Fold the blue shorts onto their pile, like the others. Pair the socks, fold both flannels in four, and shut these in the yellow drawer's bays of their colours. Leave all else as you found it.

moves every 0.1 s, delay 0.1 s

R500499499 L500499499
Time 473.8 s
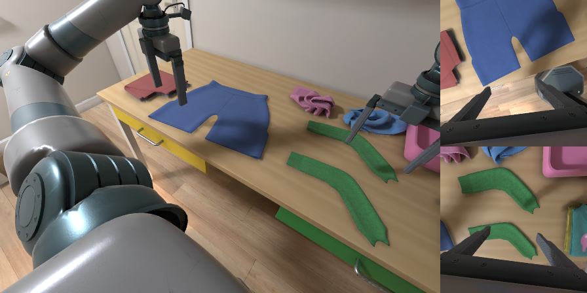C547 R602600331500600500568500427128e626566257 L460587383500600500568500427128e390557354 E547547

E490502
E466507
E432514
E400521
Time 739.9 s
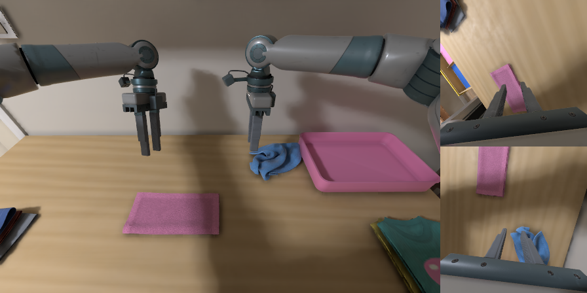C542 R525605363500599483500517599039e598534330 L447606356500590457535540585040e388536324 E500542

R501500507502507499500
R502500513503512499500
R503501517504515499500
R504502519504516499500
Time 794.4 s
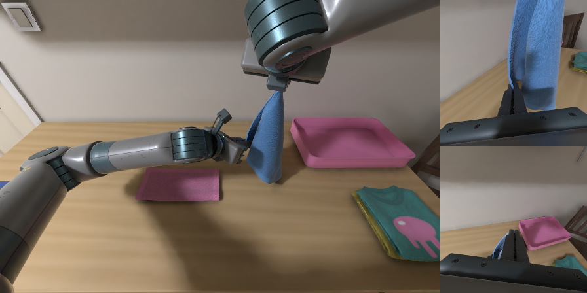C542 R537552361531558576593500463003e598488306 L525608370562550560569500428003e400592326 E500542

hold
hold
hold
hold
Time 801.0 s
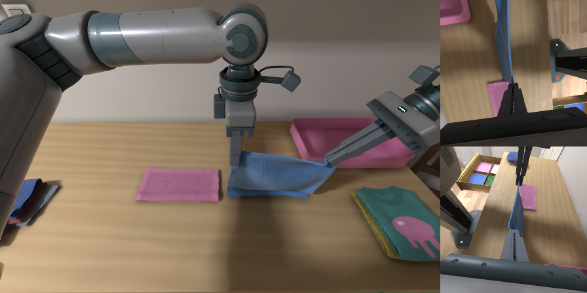C542 R564587326436577500501500600003e662547261 L508588326500600499500499400003e424528335 E500542

R499516471496499500500 L499515471496500500500
R499517472496500500500 L499517471496500500500
R499518472496500499500 L499519471496500500500
R500519472496500499500 L500520472495500500500
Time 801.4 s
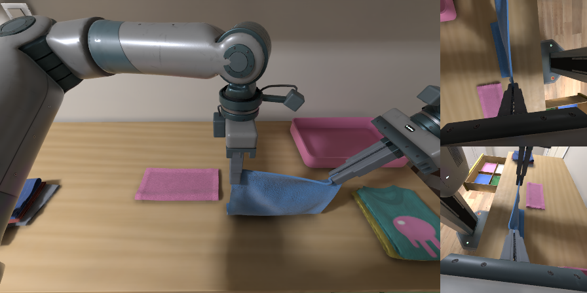C542 R564593315436577497501505600003e664549255 L508594315500600494500494400003e425531336 E500542

R500519472495499500500 L500519472494500500500
R500519472494499500500 L500519472494500499500
R500519472493500500500 L499519472493500500500
R500519472492500499500 L499519472493500500500
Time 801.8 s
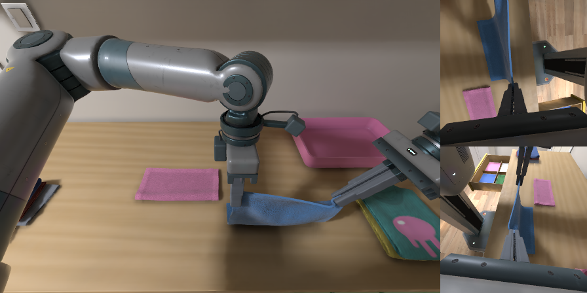C542 R564600306436576491500512599003e665553249 L508601305500599488500488401003e427536337 E500542

R500519472492500500500 L498520472492501500500
R500519473492500500500 L498519473492500500500
R500518475493500500500 L498518475493500499500
R500516479494500499500 L499516478494500500500
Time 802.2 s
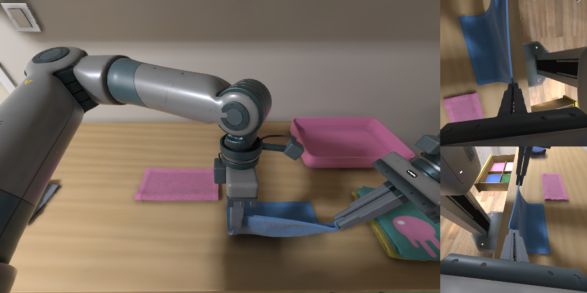C542 R564607297436575485501520598003e666555245 L508608297500598480500480402003e428544339 E500542

R500512483495499499500 L499513483495500500500
R500509487 L499509487496500500500
R499505493498500500500 L498505492
hold
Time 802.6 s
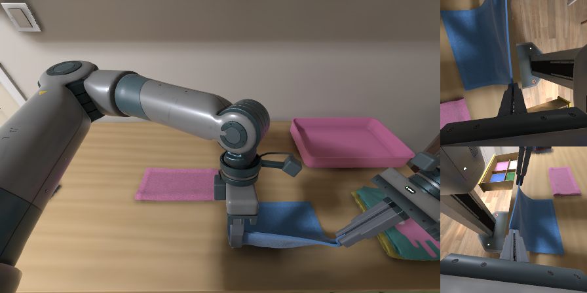C542 R565611292436575481500525597003e666557243 L508612291500597474500474403003e429548339 E500542

hold
R500499499
hold
hold
hold
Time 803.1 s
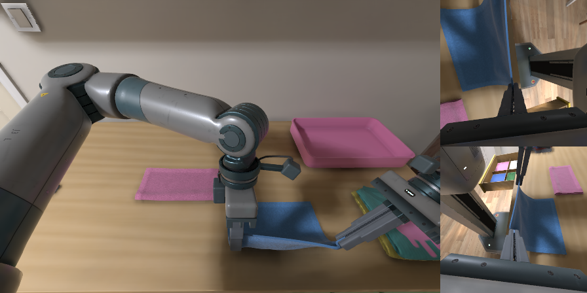C542 R565612292436574481501526597003e666557243 L508613291500596474500474404003e429548339 E500542

R499499504498500499500 L500499505498500500500
R498499510495500499500 L500500510495500500500
R497500517492499500500 L499502517491500500500
R497502521490499500500e494490536 L498504521489500500500
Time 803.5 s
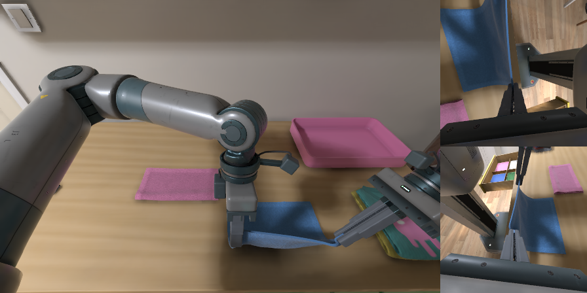C542 R564612295436574477501530595003e665555249 L508613294500595469500469405003e427551339 E500542

R497504522490500500500e492490538 L498504523488500500500
R497505522490500500500 L498505522488500500500
R497506521490500500500 L498505521489500500500
R498507521490500500500 L498507520489500500500
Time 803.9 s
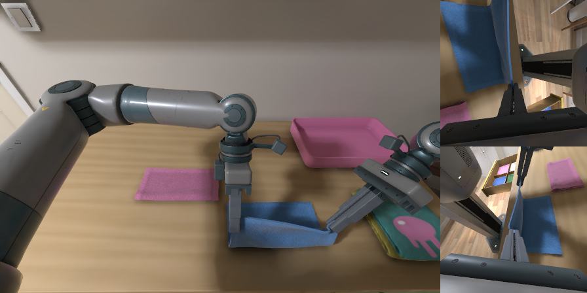C542 R564614303436570467500542591003e662552262 L508615302500589455500455411003e423558339 E500542

R498509520491500499500 L499509520489500500500
R499511519492500499500 L499511520490500500500
R499513519492500499500 L500513519490500500500e503517499
R499515520492500499500 L499514518491500500500
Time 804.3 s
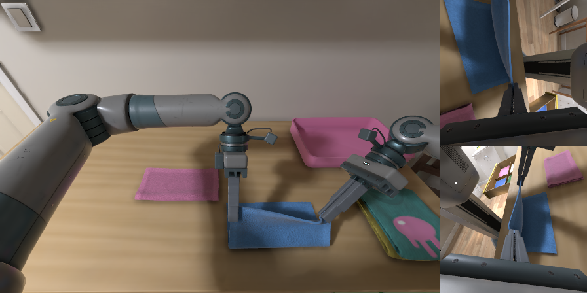C542 R563618310437566460500552585003e658552273 L508619310500582443500443418003e423565338 E500542

R499516519493500499500 L499516517491500500500
R500517519493500499500 L499517516491500500500
R500517518494500499500 L500518516491500500500
R500517516494500499500 L500518515491500500500
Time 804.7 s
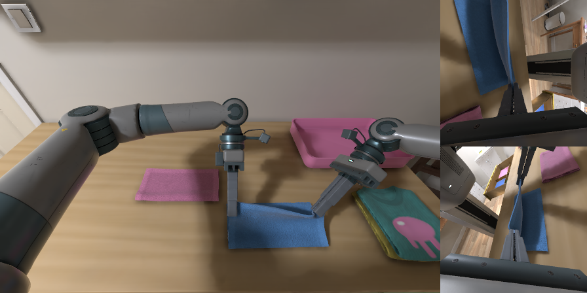C542 R564625318437562453500561580003e653554283 L508626317500574433500433426003e426573338 E500542

R499517515495500499500 L499519514492500500500
R499518514495499498500 L499519513493500499500
R500517513496499498500e485507524 L499518512494500500500
R500517511497500499500e486506521 L499517511494500500500
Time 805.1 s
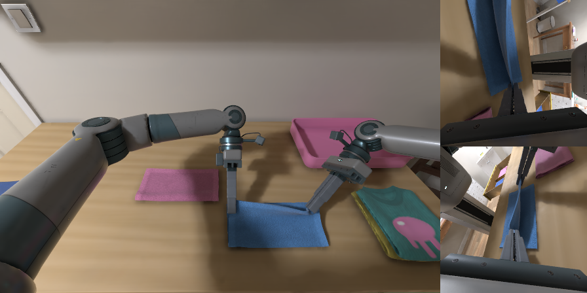C542 R564631323439560448500565576003e649557291 L508633322500567426500426433003e430579337 E500542

R500513508498500499500e489506515 L499514507
R499510505e492506511 L499510504497500500500
R499505502e494504509 L499505502
Le505501500
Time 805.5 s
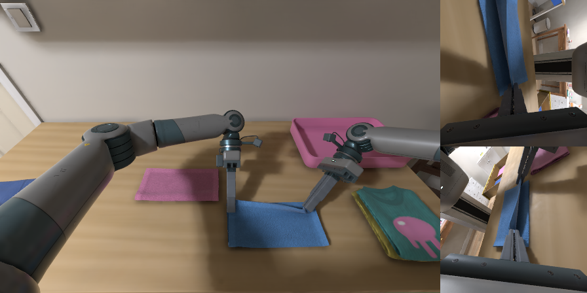C542 R564635325439559448500566575003e646558295 L508636324500565424500424435003e432582336 E500542

R499500500499500500500
hold
hold
hold
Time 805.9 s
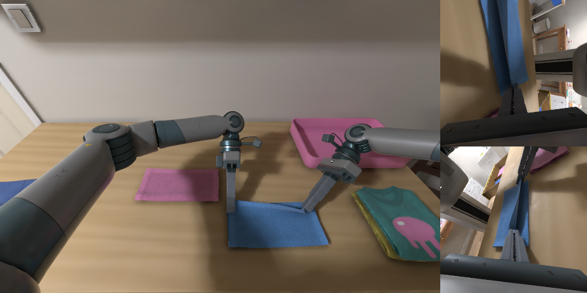C542 R564636325439559447500567574003e645558296 L508637324500565424500424435003e433582336 E500542

hold
R499498498500500500514 L499498498500500500514
R499497497500500500509 L499497498500500500509
R499497496 L499497497
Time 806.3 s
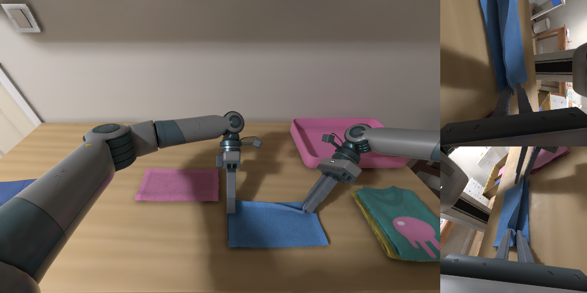C542 R564635325439559447500567574015e646558296 L508636323500565424500424435015e432582336 E500542

R499497496500500500503 L499497497500500500503
R499497496 L499497497
R499497496 L499497497
hold
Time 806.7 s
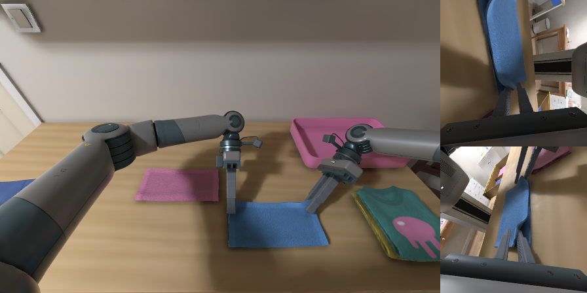C542 R564635324439559447500567574018e646558295 L508636323500565424500424435018e432582336 E500542

L499498498
hold
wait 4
R504495503 L500495506
R508491508 L500490513
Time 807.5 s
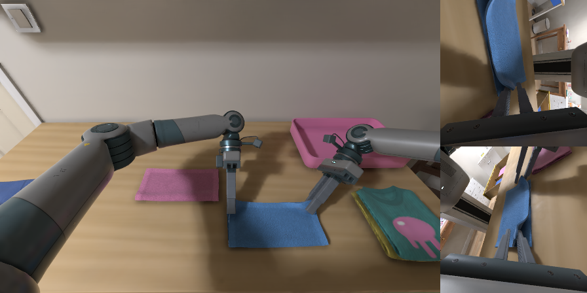C542 R564634324439559447500567574018e646558295 L508635323500564424500424436018e432582336 E500542

R513486514501500500500 L501484522500500499500
R514483516501500499504 L501480525e515481505
R512482513501501498500 L500479523502499500500e511477505
R508482508502503496504 L497480518504496503505e503477504
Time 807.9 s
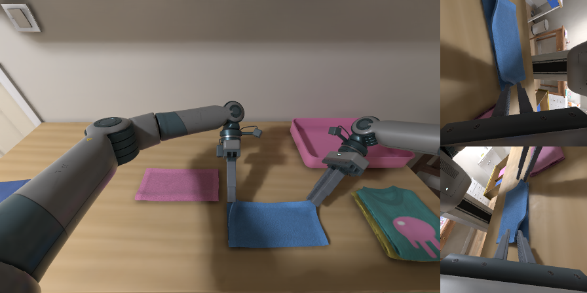C542 R569629329439559448501567575022e646555294 L508629331500565424500424435018e436576338 E500542

R502483503505506491500 L493482513507492506500e493479503
R498483500507508487504 L490484511509489508504e484477502
R494483498508509484500 L486486509511487510500
R492484497508510483504 L484487508512486510504
